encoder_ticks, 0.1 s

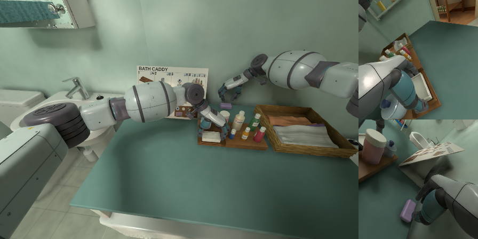R joints -56 135 73 53 137 -61 -88, 928 -398 77, 19 -4 -98, 20 98 0, 36, tips 21 30 153, 30 86 154, 5 86 155. L joints 108 16 -86 90 97 -59 -34, 654 -213 39, 0 0 -100, 22 98 0, 86, tips 21 -4 153, 30 -110 155, 6 -110 155. Torso joints 370. Base. Head -6 41. Camera 240 -8 527, 75 -7 -66, -10 -100 0
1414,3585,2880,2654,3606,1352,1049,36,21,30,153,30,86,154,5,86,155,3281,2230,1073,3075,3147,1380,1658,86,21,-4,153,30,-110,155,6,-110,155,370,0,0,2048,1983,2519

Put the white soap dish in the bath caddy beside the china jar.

1414,3585,2880,2654,3606,1352,1049,36,22,29,153,30,87,154,5,86,154,3280,2231,1072,3077,3145,1382,1659,71,21,-15,154,30,-104,155,6,-106,154,370,0,0,2048,1983,2519
